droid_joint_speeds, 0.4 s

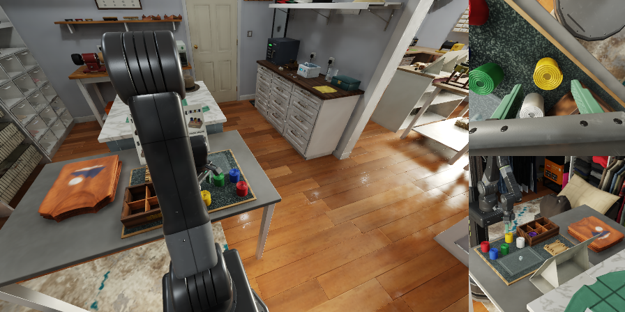R joints 1 31 108 1 40 -45, 435 -69 120, 0 1 -100, -70 72 0, 73. Torso joints 472. Base. Camera -89 -29 728, 72 -25 -65, -33 -94 0

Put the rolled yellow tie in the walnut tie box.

[0.00, 0.04, 0.01, 0.00, -0.06, 0.00, 0.34, 0.000, 0.000, 0.000, 0.000]
